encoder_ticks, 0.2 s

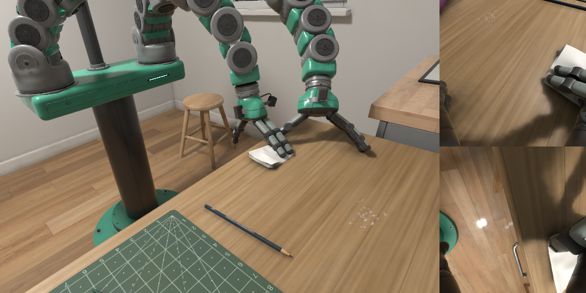R joints -57 18 25 16 131 -15 -125, 693 74 729, 26 -5 -96, 94 -19 27, 126, tips 0 -102 125, 12 104 127, -12 104 127. L joints -12 22 15 15 36 15 -11, 833 116 762, 35 -53 -77, -86 -51 -4, 126, tips 0 103 125, 12 -102 129, -12 -100 130. Camera 1058 -408 1099, -63 59 -51, 71 70 -6
1396,2257,2334,2233,3543,1882,628,126,0,-102,125,12,104,127,-12,104,127,1913,2293,2218,2219,2461,2222,1918,126,0,103,125,12,-102,129,-12,-100,130

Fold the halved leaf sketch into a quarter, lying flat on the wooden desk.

1395,2260,2335,2230,3560,1882,613,126,0,-102,125,12,102,128,-12,103,129,1897,2291,2231,2226,2471,2208,1868,126,0,100,127,12,-102,128,-12,-102,128
